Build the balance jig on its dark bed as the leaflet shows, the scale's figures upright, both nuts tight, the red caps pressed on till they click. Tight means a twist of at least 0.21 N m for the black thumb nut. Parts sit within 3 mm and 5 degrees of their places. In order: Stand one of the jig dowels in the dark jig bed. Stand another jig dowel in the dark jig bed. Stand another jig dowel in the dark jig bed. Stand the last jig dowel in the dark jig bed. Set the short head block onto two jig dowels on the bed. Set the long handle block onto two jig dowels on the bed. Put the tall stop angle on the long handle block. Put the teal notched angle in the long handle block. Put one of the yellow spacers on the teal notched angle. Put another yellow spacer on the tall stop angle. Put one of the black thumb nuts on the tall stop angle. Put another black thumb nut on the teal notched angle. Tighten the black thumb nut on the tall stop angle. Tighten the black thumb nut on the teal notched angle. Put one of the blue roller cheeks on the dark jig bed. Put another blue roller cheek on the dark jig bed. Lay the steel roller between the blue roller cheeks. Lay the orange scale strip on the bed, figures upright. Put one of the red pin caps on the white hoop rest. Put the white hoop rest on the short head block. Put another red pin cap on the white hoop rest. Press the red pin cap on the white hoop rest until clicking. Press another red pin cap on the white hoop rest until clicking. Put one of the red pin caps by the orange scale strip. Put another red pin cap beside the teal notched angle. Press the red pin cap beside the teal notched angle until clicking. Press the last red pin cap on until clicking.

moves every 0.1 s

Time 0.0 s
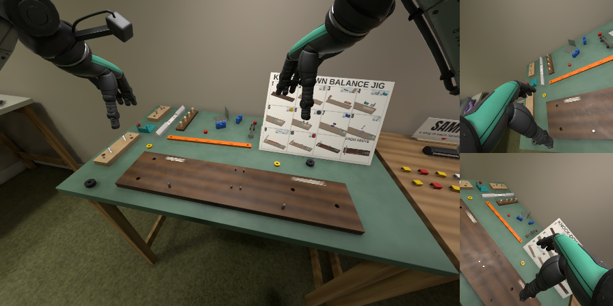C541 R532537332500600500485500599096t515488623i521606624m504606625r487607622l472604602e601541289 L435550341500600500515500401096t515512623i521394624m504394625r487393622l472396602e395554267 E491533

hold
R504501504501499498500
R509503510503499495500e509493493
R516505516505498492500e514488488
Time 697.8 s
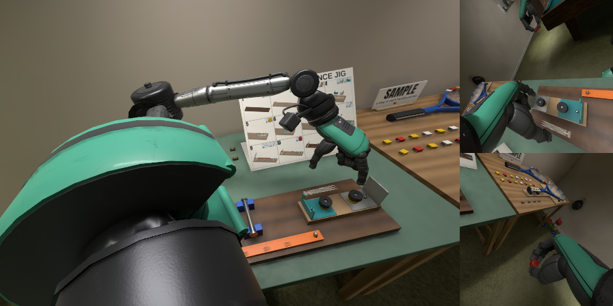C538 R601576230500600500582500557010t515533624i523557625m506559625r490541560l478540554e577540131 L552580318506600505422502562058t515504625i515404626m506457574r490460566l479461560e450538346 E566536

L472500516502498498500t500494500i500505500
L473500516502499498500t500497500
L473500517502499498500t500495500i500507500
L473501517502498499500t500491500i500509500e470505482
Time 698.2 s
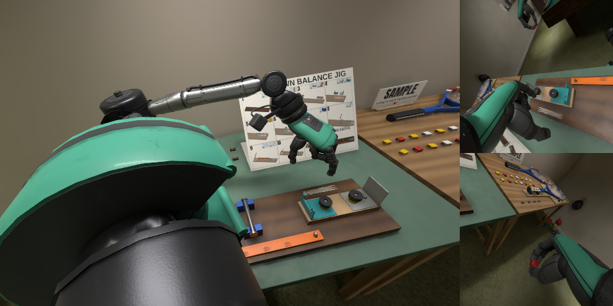C538 R601576230500600500582500557010t515533624i523557625m506559625r490541560l478540554e577540131 L539580326510599508420503560048t516497625i515411626m506457574r490460566l478461560e435539339 E566536

L473501516502498499500t500496500i500503500m500500499r500500499l500500499e472506481
L474500516502499498500t500501500m500499500r500500499e474506480
L473500516502499498500t500498500i500504500m500499500r499500500
L473501516502498498500t499492500i500510500m500500501r500500501l501500500
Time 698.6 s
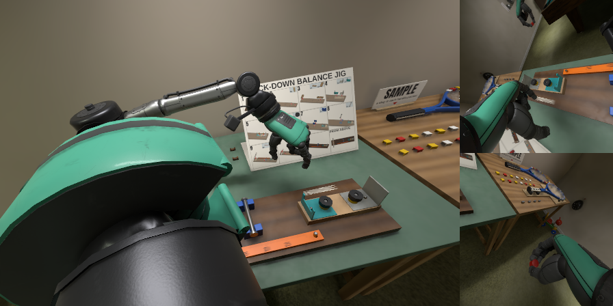C538 R601576230500600500582500557010t515533624i523557625m506559625r490541560l478540554e577540131 L528580333513599512419503558043t516493625i515415626m506456574r490460566l478461559e424541330 E566536

L473501516502498498500
L474501517502499498500t500491500i500504500
L474501518502498498500t500497500i500502500
L475501519502498497500t500497499i500508499m500500499r500500499
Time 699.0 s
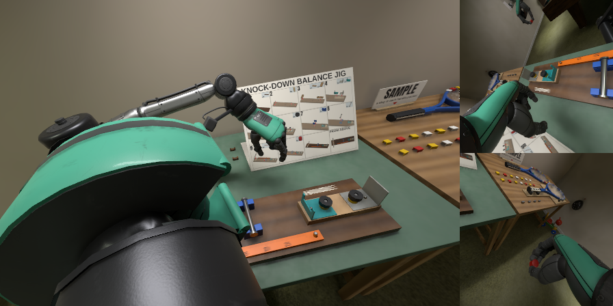C538 R601576230500600500582500557010t515533624i523557625m506559625r490541560l478540554e577540131 L517581340516598515417505556030t515484625i515423626m506456575r490460566l479461559e415543320 E566536

L475501520503498497500t500501500i500503500e486509479
L476502520503498497500t500496500i500502500
L476502521503497497500t500495499i500504499
L476503521503497497500t500498500i500501500
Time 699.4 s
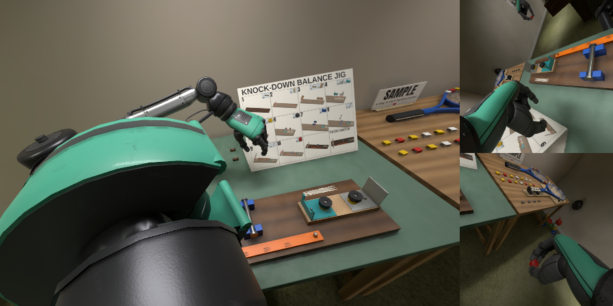C538 R601577230500600500582500557010t515533624i523557625m506559625r490541560l478540554e578540131 L507582349521596520416507553023t515480624i515428625m506456574r490460566l479461559e410547312 E566536

L476502521503498497500t500498500i500503500
L476501520503498497500t500494499i500506499m500500499r500500499l500500499
L476501520503497497500t500499500i500501500m500500501r500500501l500500501
L475501520503497497500t500499500m500500501r500500501l500500501
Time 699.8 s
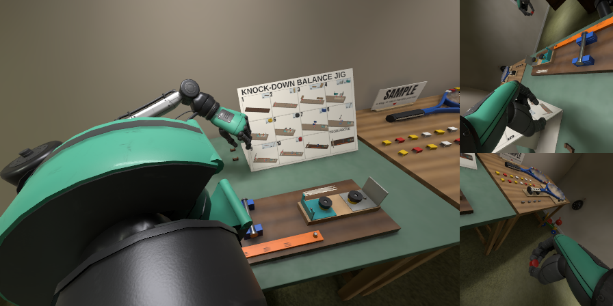C538 R601577230500600500582500557010t515533624i523557625m506559625r490541560l478540554e577540131 L496583358524594525414509551019t515477624i515431625m506457574r490460566l479461559e407549305 E566536

L475502520503498497500i500498501r500500501l500500501e498510490
L476502521503498497500i500499500
L478503522503497497500
L480503524504497496500t500499500
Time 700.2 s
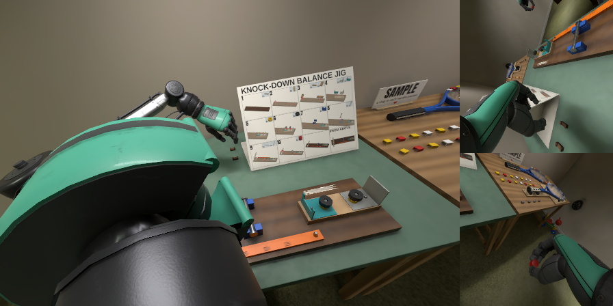C538 R601576230500600500582500557010t515533624i523557625m506559625r490541560l478540554e577540131 L486583367528591530413511548021t515478624i515429625m506457574r490460566l479461560e406552301 E566536

L483505525504497495500
L487507527505496495500
L492509528505496495500
Rm500499500 L494510529505496495500
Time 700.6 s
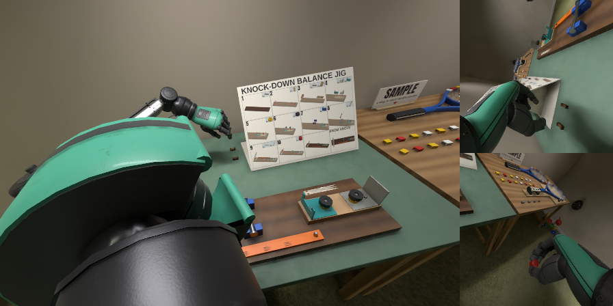C538 R601576230500600500582500557010t515533624i523557625m506559625r490541560l478540554e577540131 L482586379534586537412515545020t515478624i515429625m506456574r490460566l479461560e407556302 E566536

L494509529505495494500
L493509528505495494500
L494508529506496494500
L500507529505497496500
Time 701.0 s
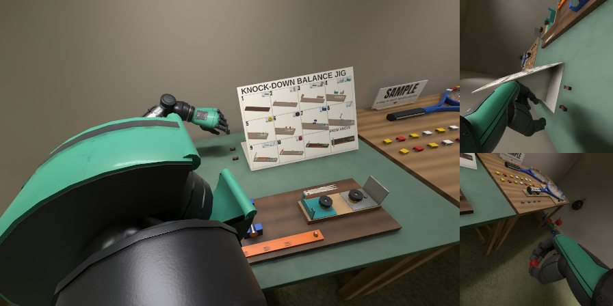C538 R601576230500600500582500557010t515534624i523557625m506560625r490541560l478540554e577540131 L479590392539580546411520541020t515478624i515429625m506456574r490460566l479461560e410560305 E566536

Rt501503499i500498500 L506506528503497497500
L511505527
Rr500500501l501500501 L514504526
L515503523501500500500
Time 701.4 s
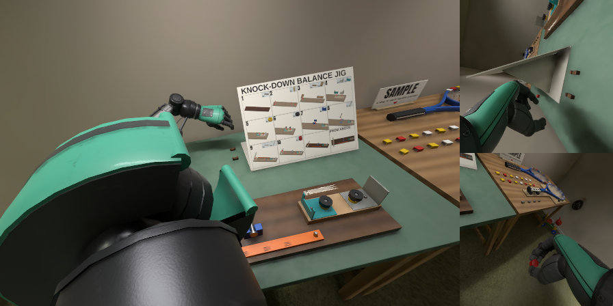C538 R601576230500600500582500557010t515533624i524557626m506560625r490541560l478540554e577540131 L483592402539579547410521539020t515478624i515429625m506456574r490460566l479461560e415561314 E566536

L513502520
L510502516
L508501511
L504500506
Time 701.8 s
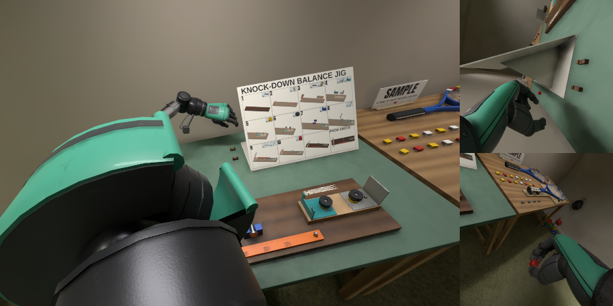C538 R601576230500600500582500557010t515533624i524557626m506560625r490541561l479540555e577540131 L488593409539579548411521540020t515478624i515429625m506456574r490460566l479461560e419560321 E566536

hold
hold
hold
hold
Le497489501
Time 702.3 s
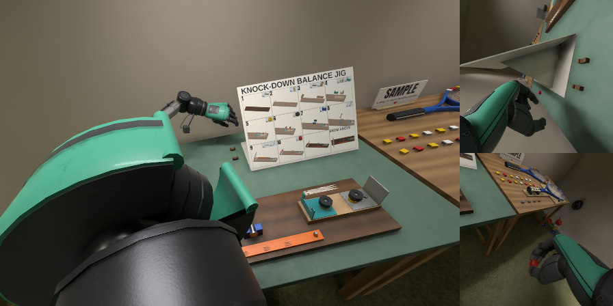C538 R601576230500600500582500557010t515533624i524557626m506560625r490541561l479540555e577540131 L488592410539578548410521539020t515478624i515429625m506456574r490460566l479461560e420560322 E566536

Le495481502
Le495478502
Le497480503
L501499500e497480502
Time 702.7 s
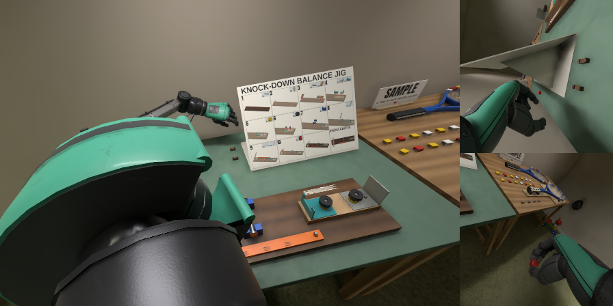C538 R601576230500600500582500557010t515533624i524557626m506560625r490541561l479540555e577540131 L488592410539579548410521539020t515478624i515429625m506456574r490460566l479461560e418552323 E566536

Re500499501 Le499482502
hold
hold
hold
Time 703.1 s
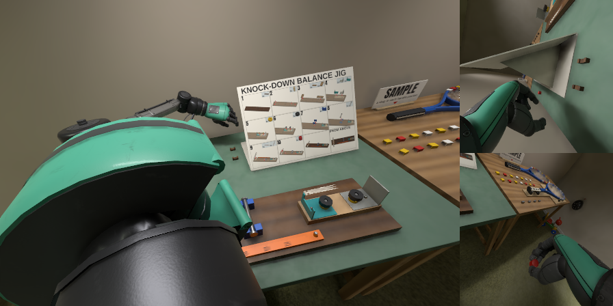C538 R601576230500600500582500557010t515533624i524557626m506560625r490541561l479540555e577539131 L488592410539578548410521539020t515478624i515429625m506456574r490460566l479461560e417547323 E566536

hold
L500500500
L503500501499500500500
L507500503499499501500
L511500504498499501500
L514500505497499501500
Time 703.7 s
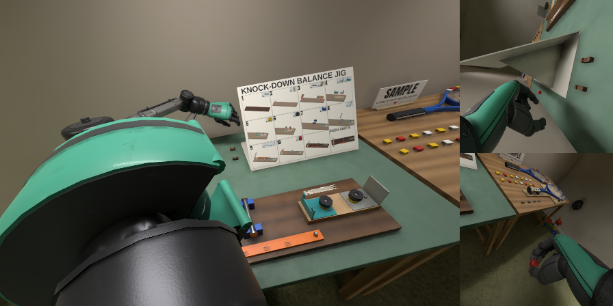C538 R601576230500600500582500557010t515533624i524557626m506560625r490541561l479540555e577539131 L491593411538580547410520538020t515478624i515429625m506456574r490460566l479461560e419546325 E566536

L516499506497499501500
L516499506498499501500
L517499506498499501500
L517500506498499501500
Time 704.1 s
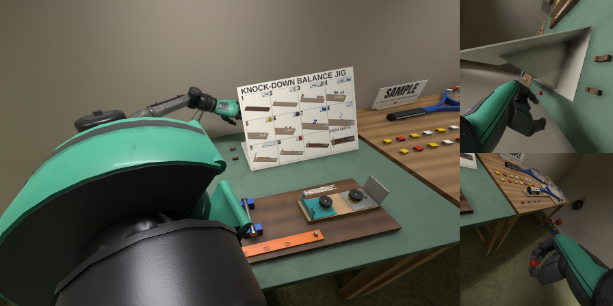C538 R601576230500600500582500557010t515533624i524557626m506560625r490541561l479540555e577539131 L497593413537582545409521537020t515478624i515429625m506456574r490460566l479461560e423545330 E566536

L517500505498500501500
L516500504
L516500503
L517499503500499500500
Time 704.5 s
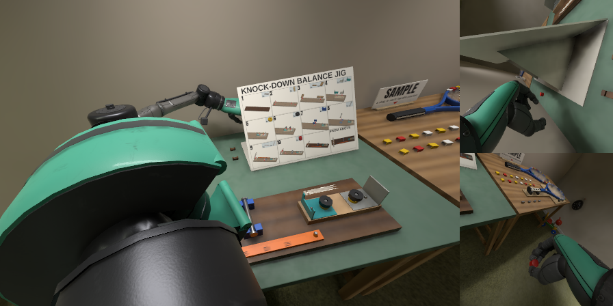C538 R601576230500600500582500557010t515533624i524557626m506560625r490541561l479540555e577539131 L505593415536583543409521536020t515478624i515429625m506456574r490460566l479461560e428544334 E566536

L517499503
L517500503
L516500503
L516500503
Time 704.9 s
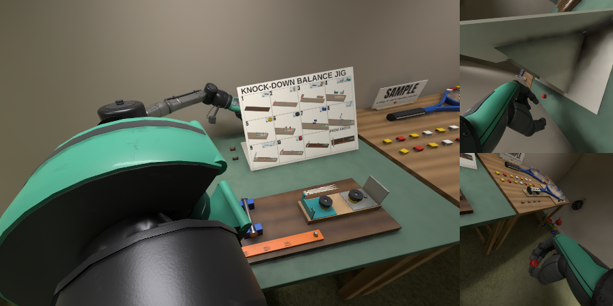C538 R601576230500600500582500557010t515533624i524557626m506560625r490541561l479540555e577539131 L511593416535583543409521535020t515478624i515429625m506456574r490460566l479461560e432543337 E566536

L515499503
L513499503
L510499502
L507500501
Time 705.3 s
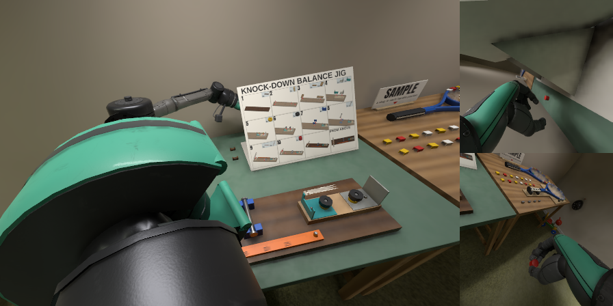C538 R601576230500600500582500557010t515533624i524557626m506560625r490541561l479540555e577539131 L517593418535583543409521535020t515478624i515429625m506456574r490460566l479461560e436543339 E566536

L504500500
hold
hold
L502500500
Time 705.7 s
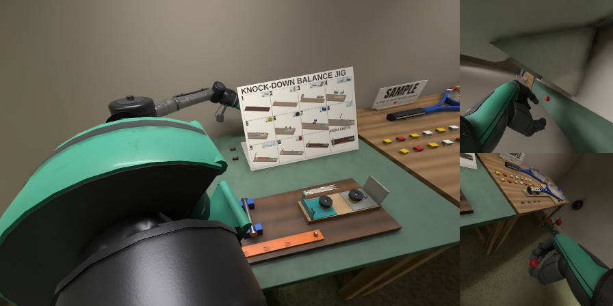C538 R601576230500600500582500557010t515533624i524557626m506560625r490541561l479540555e577539131 L519593418535583543409521535020t515478624i515429625m506456574r490460566l479461560e436542340 E566536

L506500501
L509499502
L511499502
L512500502500501500500
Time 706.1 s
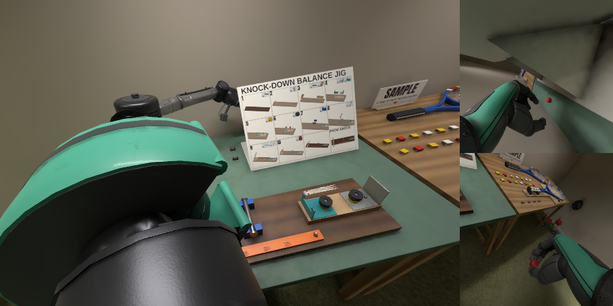C538 R601576230500600500582500557010t515533624i524557626m506560625r490541561l479540555e577539131 L522593418535583543409521535020t515478624i515429625m506456574r490460566l479461560e439542341 E566536

L511500502
L512500502
L512500503
L513501502
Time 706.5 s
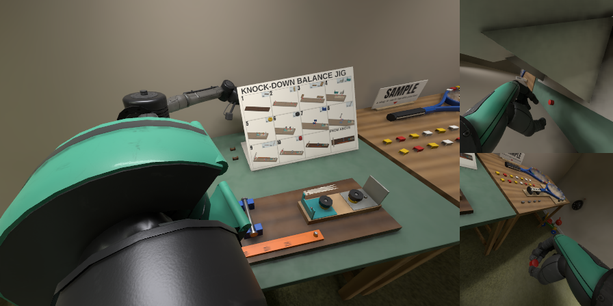C538 R601576230500600500582500557010t515533624i524557626m506560625r490541561l479540555e577539131 L527593419536583542409521536020t515478624i515429625m506456574r490460566l479461560e443541343 E566536

L512502501
L511504501
L510505502
Ri499497499m500498499 L510507502
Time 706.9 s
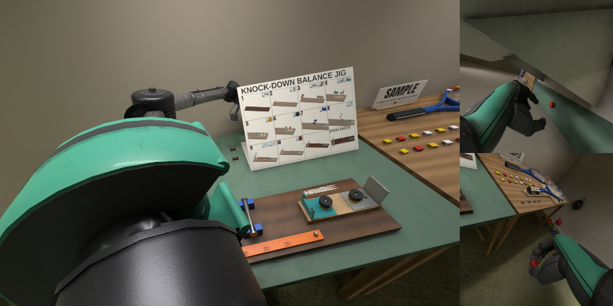C538 R601576230500600500582500557010t515533624i524557626m506560625r490541561l479540555e577539131 L533595420536583542409521536020t515478624i515429625m506456574r490460566l479461560e447541345 E566536

L508509502
L508509501
L508509501
L509509502
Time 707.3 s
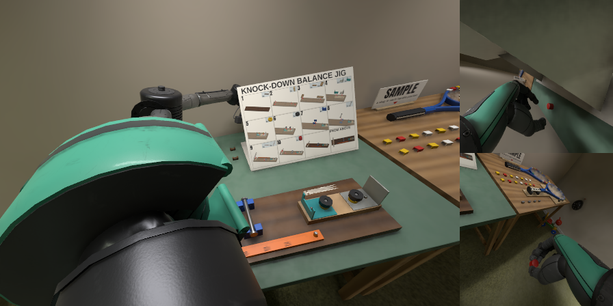C538 R601576230500600500582500557010t515533624i524557626m506559625r490541561l479540555e577539131 L536599421536583542409521536020t515478624i515429625m506456574r490460566l479461560e451541346 E566536

L508509502
L508508501
L506507501
L505505501
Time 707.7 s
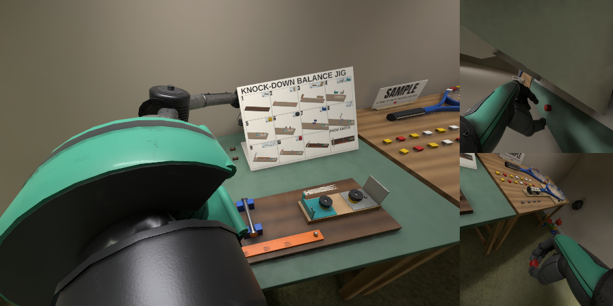C538 R601576230500600500582500557010t515533624i524557626m506559625r490541561l479540555e577539131 L539602422536583542409521536020t515478624i515429625m506456574r490460566l479461560e455541348 E566536

L503503501
L502502500
hold
hold
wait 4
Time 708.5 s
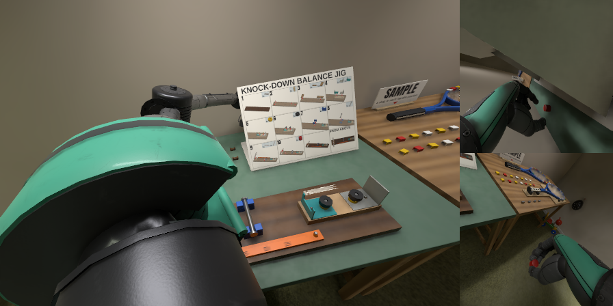C538 R601576230500600500582500557010t515533624i524557626m506559625r490541561l479540555e577539131 L540603422536583542409521536020t515478624i515429625m506456574r490460566l479461560e457541348 E566536

Le499503499
hold
Le499503499
Re499500500 Le498506499
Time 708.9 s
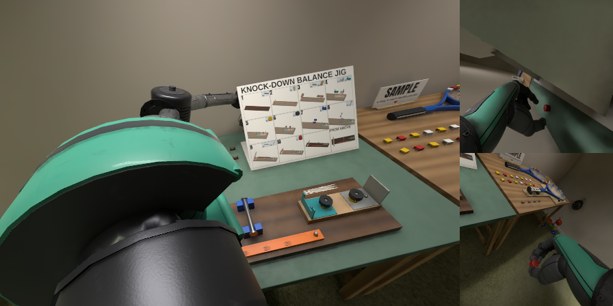C538 R600576230500600500582500557010t515533624i524557626m506559625r490541561l479540555e577539131 L540603422536583543409521536020t515478624i515429625m506456574r490460566l479461560e456542348 E566536

hold
hold
L501498500500500499500e500502499
Le499504498
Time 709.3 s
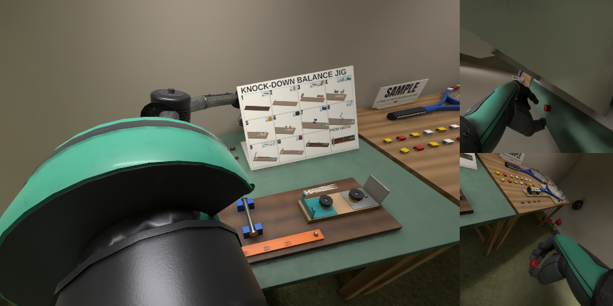C538 R600576230500600500582500557010t515533624i524557626m506559625r490541561l479540555e577539131 L540603422536583542409521536020t515478624i515429625m506456574r490460566l479461560e455544348 E566536

Le499508499
hold
Le498507499
hold
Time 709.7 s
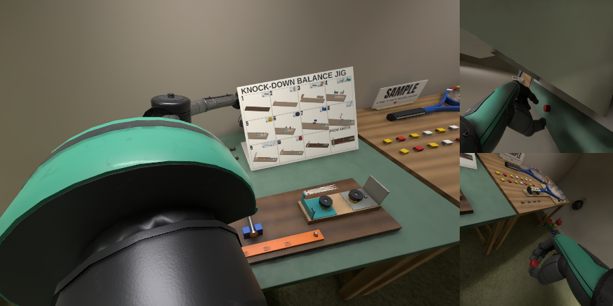C538 R601576230500600500582500557010t515533624i524557626m506559625r490541561l479540555e577539131 L540603422536583542409521536020t515478624i515429625m506456574r490460566l479461560e455546347 E566536

Le499507498
hold
Le499509498
hold
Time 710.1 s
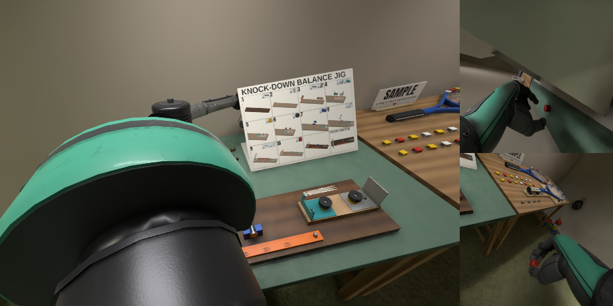C538 R601577230500600500582500557010t515533624i524557626m506559625r490541561l479540555e578540131 L540604422536583542409521536020t515478624i515429625m506456574r490460566l479461560e455550347 E566536

hold
hold
hold
L501500500
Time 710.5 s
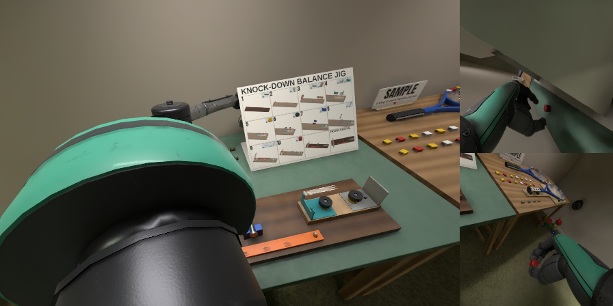C538 R601576230500600500582500557010t515533624i524557626m506559625r490541561l479540555e577540131 L540604422536583542409521536020t515478624i515429625m506456574r490460566l479461560e455551347 E566536

L503501500
L505503501
L506504501
L506504501
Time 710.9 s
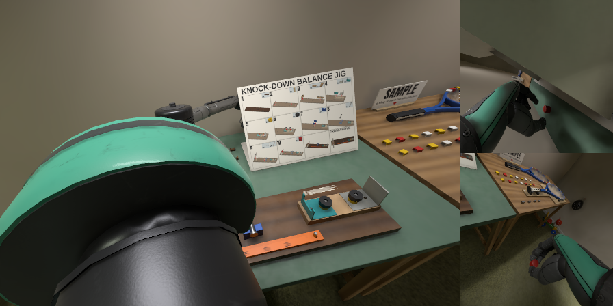C538 R601576230500600500582500557010t515533624i524557626m506559625r490541561l479540555e577540131 L542605422536583542409521536020t515478624i515429625m506456574r490460566l479461560e457553347 E566536

L505504501t500499500i499501500
L505504500t500496499i500503499m500500499r500500499l500500499
L504506500t500499500i500501500m500500499l500500499
L502505501t500496500i500503500
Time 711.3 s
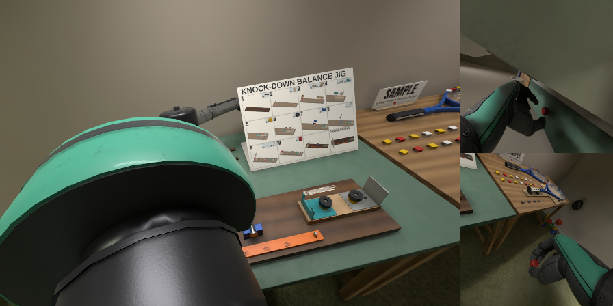C538 R601576230500600500582500557010t515533624i524557626m506559625r490541561l479540555e577540131 L544607422536583542409521536017t515475624i515430625m506456574r490460566l479461559e459555347 E566536

L501503500t501493499i501507499m500500498r500500498l500500498
Lt500501500i499500500m500500501r500500501l500500501
Lr500500501
Li499496501
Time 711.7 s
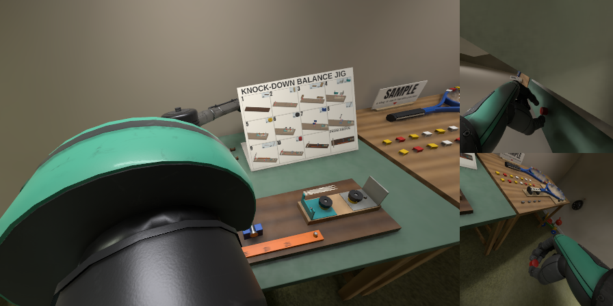C538 R601576230500600500582500557010t515533624i524557626m506559625r490541561l479540555e577540131 L544608423536583542409521536015t515474624i515432625m506457574r490460566l479461559e460556347 E566536

L500500500
Lt500499500i500501500
L500501500t500500501i500501500
L500501500t500499500
L500502500
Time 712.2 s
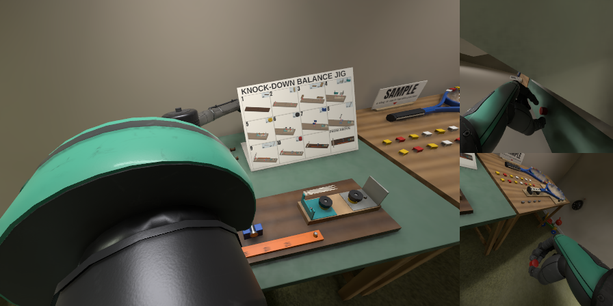C538 R601576230500600500582500557010t515533624i524557626m506559625r490541561l479540555e577540131 L544608423536583542409521536017t515476624i515431625m506457574r490460566l479461560e460556347 E566536

L500503500
L500503500
L500503500
L500503500
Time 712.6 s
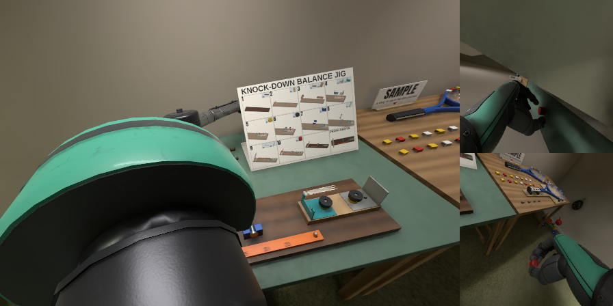C538 R601576230500600500582500557010t515533624i524557626m506559625r490541561l479540555e577540131 L544610423536583542409521536016t515475624i515431625m506457574r490460566l479461560e460557347 E566536

hold
hold
L500501500t500499500i500503500
L499502500i500502500
Lt501494499i501507498m500500499r500500499l500500499
